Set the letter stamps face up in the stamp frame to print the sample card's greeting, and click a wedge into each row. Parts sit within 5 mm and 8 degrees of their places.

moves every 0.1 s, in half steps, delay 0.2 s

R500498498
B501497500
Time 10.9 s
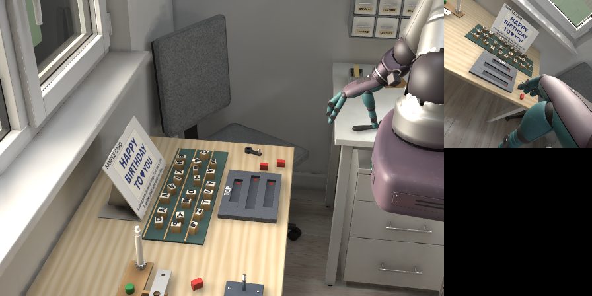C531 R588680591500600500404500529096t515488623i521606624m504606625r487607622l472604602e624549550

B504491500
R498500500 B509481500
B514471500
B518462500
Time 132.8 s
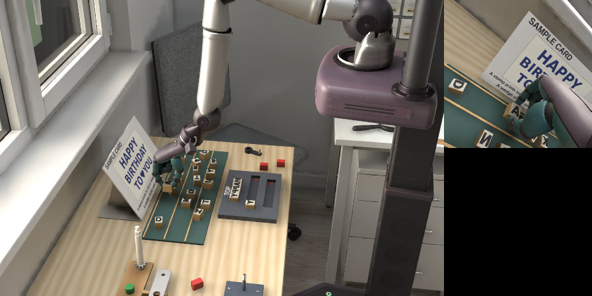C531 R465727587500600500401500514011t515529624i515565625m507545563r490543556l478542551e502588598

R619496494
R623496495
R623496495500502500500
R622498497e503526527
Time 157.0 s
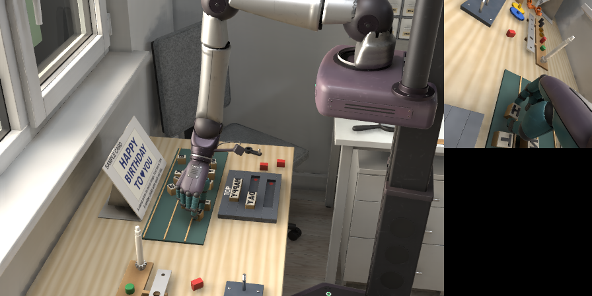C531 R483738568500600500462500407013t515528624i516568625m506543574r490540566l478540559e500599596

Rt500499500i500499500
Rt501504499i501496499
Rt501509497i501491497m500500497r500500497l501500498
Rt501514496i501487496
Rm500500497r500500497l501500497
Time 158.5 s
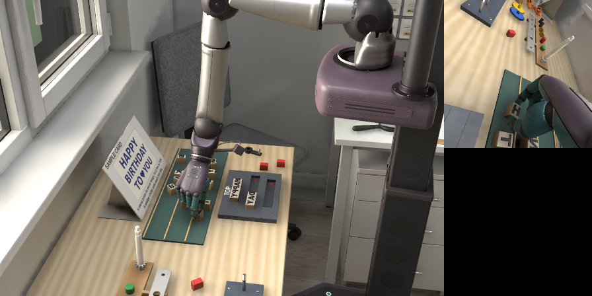C531 R483738568500600500462500407010t515530624i515566625m506543565r490541558l478541553e500598596

R511444506
R520440514500502500500m500501499r499501499
R529452521500514500500
R536468525500528500500
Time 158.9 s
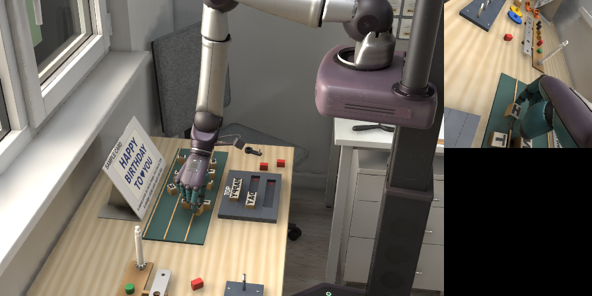C531 R484731568500600500462500407011t515530624i515566625m506544563r490542557l478541551e501591596

R542484528498540500500
R544492528500546500500
R546496528500548500500
R546498528500548500500
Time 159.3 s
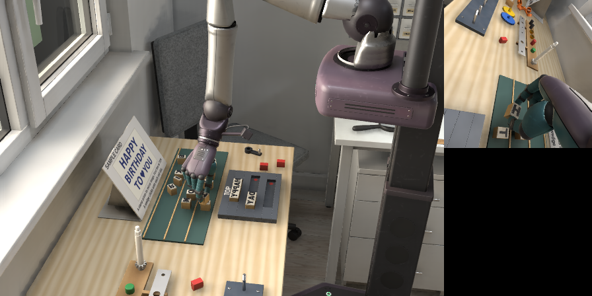C531 R489726572500600500449500414011t515530624i515566625m506545563r490542556l478542551e504587602

R546498530500548500500
R545500532500548500500
R543500532500550500500
R543500532502550500500
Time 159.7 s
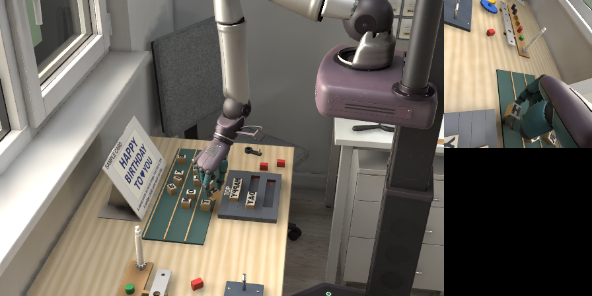C531 R496726576500600499428500430011t515530624i515566625m506545563r490542556l478542551e505587606

R543500532502550500500
R543500532502548500500
R544500530502548500500
R544500530500548500500
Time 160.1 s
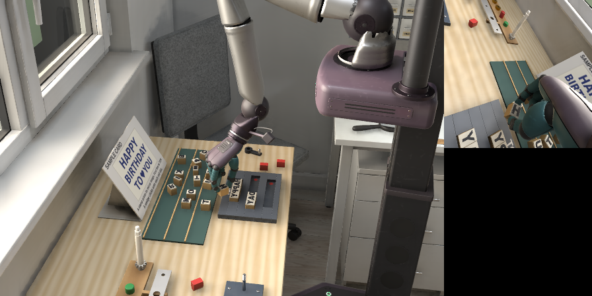C531 R502726581500600500412500452011t515530624i515566625m506545563r490542556l478542551e505590608

R542500530500548500500
R542500530500548500500
R542498528500548500500
R542498528502548500500
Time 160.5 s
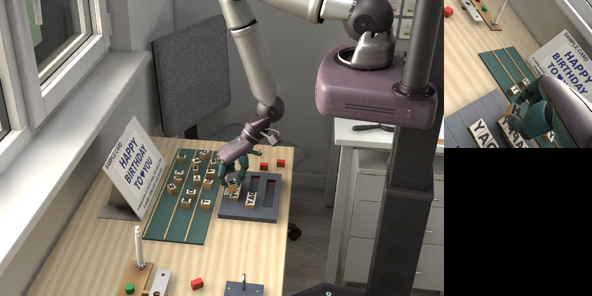C531 R509726586500600499403500476011t515530624i515566625m506545563r490542556l478542551e506594612

R544498528502548500500
R546502528502546500500
R549510533500534500500
R551522535500522500500
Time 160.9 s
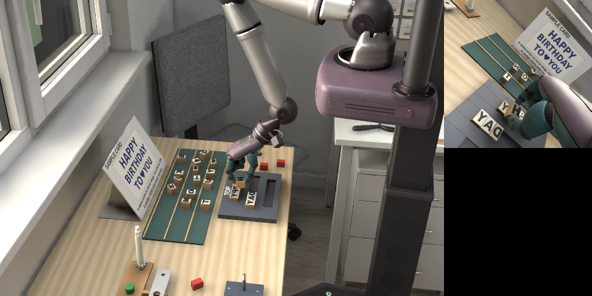C531 R515726590500600500400500502011t515530624i515566625m506545563r490542556l478542551e507598616

R540536527
R526544517
R511542506
R504534503
